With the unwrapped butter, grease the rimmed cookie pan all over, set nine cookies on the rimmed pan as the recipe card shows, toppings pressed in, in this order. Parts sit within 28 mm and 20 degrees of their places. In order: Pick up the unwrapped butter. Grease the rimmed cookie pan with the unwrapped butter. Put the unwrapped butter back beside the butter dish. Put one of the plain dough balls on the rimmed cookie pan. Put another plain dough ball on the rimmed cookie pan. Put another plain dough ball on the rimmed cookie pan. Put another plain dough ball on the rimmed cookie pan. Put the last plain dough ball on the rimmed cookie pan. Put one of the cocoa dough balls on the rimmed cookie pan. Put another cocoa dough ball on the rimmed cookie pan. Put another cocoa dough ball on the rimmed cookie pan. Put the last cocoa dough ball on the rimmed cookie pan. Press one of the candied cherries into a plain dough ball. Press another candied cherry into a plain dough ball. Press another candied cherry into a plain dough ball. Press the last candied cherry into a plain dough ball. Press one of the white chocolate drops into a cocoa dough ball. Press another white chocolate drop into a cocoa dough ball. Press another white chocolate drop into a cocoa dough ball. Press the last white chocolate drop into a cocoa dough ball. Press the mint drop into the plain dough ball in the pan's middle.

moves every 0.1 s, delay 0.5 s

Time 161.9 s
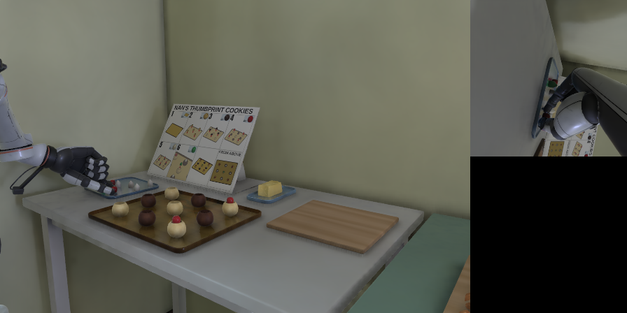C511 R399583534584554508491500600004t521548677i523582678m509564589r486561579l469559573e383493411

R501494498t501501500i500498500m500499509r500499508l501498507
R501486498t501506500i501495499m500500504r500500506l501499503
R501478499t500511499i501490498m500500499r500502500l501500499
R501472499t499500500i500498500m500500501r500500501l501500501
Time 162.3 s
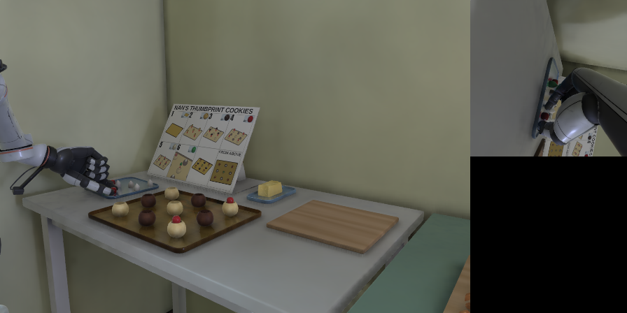C511 R399583534584554508491500600018t521540676i522593677m509564594r486559583l468558576e383493411

R501470498t500499500
R502472498500500503500t500502500i500497500m500500501r500500501l501500500
R502479498500501508500t500498500i499500500m500501501r500500501l500500501
R503485498499501513500t500503499i500496499m500501500r500501500l500500499
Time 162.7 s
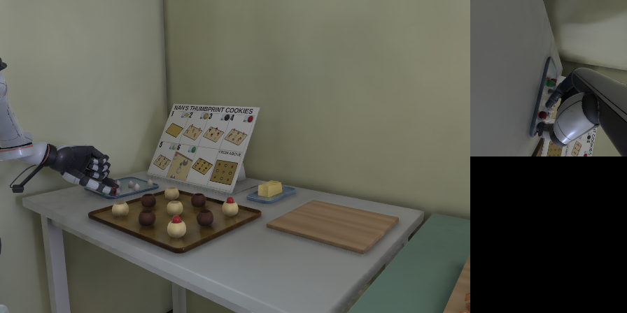C511 R399581534584554508491501600019t522539676i522596678m509561604r486557592l469555584e383492410

R504489498499500516500t500497501i500501501m500500501r500500501l500500501
R505490498499500518500
R505492498499501519500
R505493498499501519500t500499500i499500500
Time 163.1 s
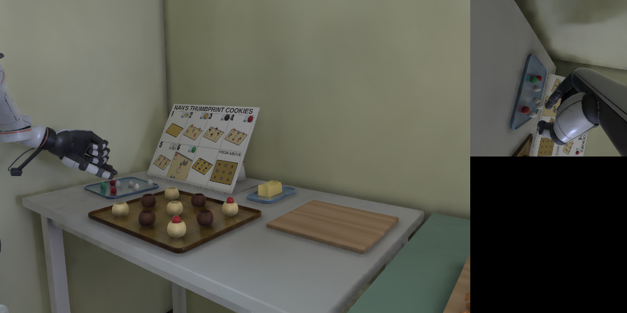C511 R399569534582556508490500600014t521542676i522594678m509561605r486557593l470555584e385489406

R505495498499500519500
R505496497499500519500
R505497497499501519500
R505499497499501520500
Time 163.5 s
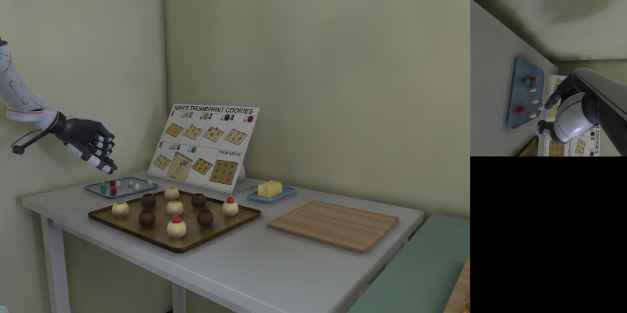C511 R400565533568573506491500600015t521541677i522593678m509562605r486557593l470555585e390485401

R505501497499501520500
R506502498499500519500
R506504498499500519500
R506507498500501517500
